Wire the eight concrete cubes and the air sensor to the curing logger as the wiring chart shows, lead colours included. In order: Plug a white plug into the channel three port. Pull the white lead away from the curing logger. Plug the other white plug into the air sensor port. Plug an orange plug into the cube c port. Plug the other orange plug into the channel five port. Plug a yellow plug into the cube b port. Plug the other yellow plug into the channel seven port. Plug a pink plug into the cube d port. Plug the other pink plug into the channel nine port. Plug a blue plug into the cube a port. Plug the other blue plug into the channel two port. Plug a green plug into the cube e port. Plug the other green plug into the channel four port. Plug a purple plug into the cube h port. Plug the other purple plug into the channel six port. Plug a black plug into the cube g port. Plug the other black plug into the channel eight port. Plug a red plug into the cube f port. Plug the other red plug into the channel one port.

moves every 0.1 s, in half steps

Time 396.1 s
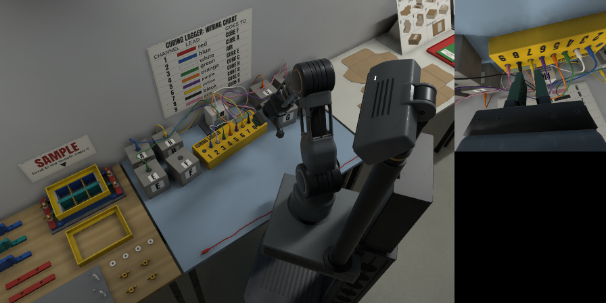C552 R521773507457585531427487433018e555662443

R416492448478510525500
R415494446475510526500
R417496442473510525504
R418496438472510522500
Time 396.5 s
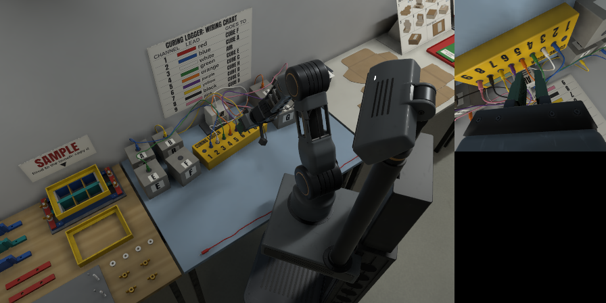C552 R503772495444580520426463443018e550662441

R421496437473510521500
R426496435471510520500
R431498431469510519497
R436498429468510516500
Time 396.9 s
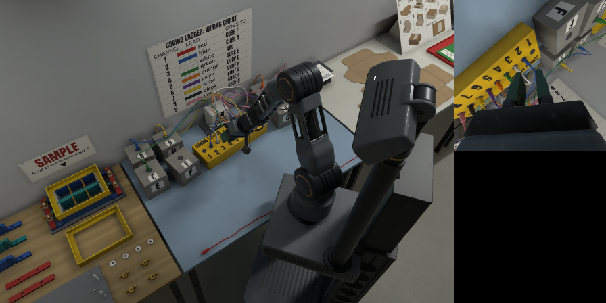C552 R488771482434575509429443459022e544662438

R438498428467510515500
R442498429467510514508
R448500430467508514500
R452502427466508511500
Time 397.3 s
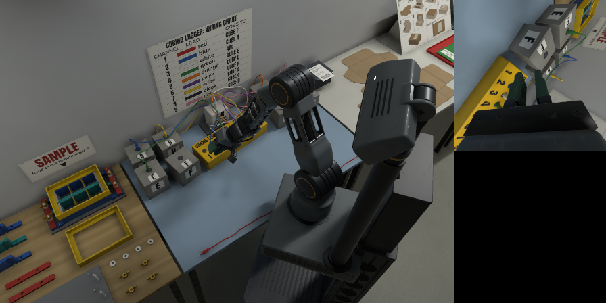C552 R475771467427569497433428479019e539663436

R455504425465508508500
R458504424464508507500
R464504424464510506500
R469506424465508504500
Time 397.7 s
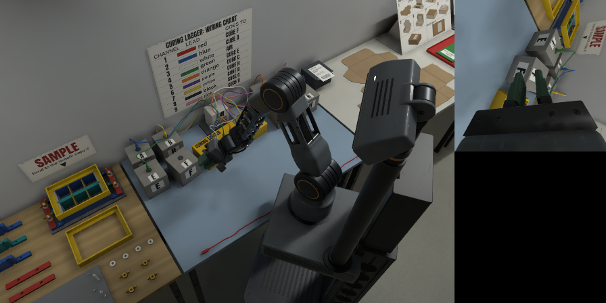C552 R466771451423562486437423502020e533664434

R471508425464508501500
R474510427464508501500
R480510425465508499500
R485512423464508497500
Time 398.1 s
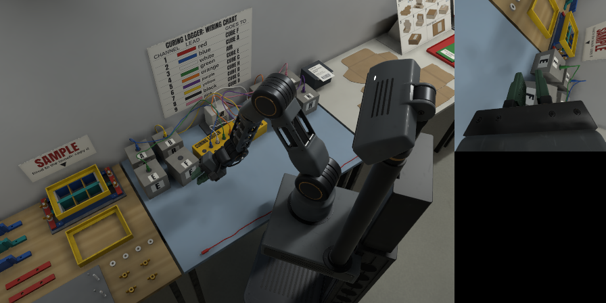C552 R461773435422557475438426526020e527666431

R487512423464510497500
R490514425465510495500
R494516427466508493500
R499518429467508491500
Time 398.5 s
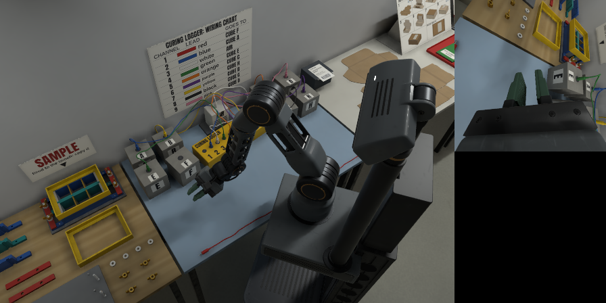C552 R458776419422552466438438548020e520669426

R503518431467508491500
R508520431466510489500
R509524432466510487500
R514526432469510486500
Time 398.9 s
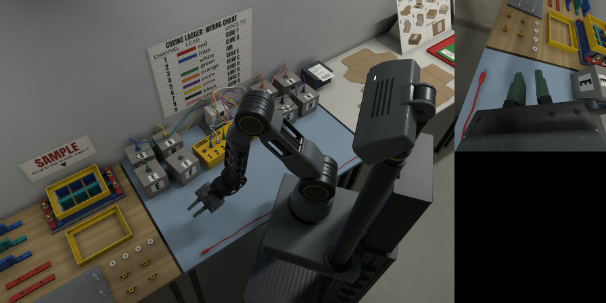C552 R459781404423549460438457566020e513673421

R519528434470510484500
R525530437470510484500
R528532440471510482500
R528534444473510481500
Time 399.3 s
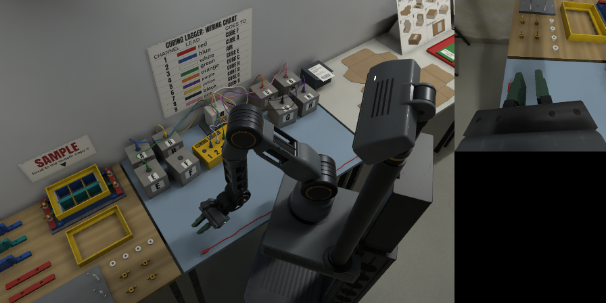C552 R464787391425549455440480577020e506678413

R528538449475510482500
R525542461482508487500
R520544472487506490500
R512538483
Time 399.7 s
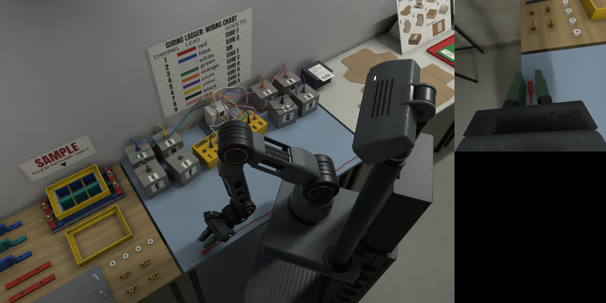C552 R469796382428550452444498583020e499686406

R506530492497502497500
R501520498498500499500
R500510500
hold
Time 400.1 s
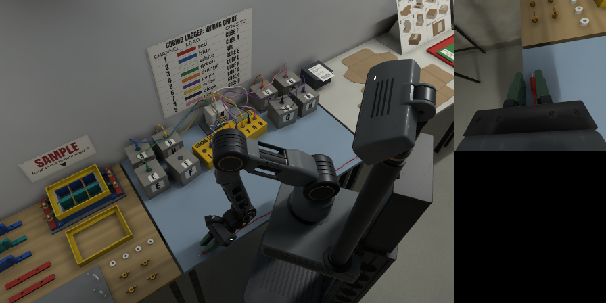C552 R470800381428550452444500583020e496691405

hold
R500500500
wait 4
R500502500
R500504500
R499510502500502500500
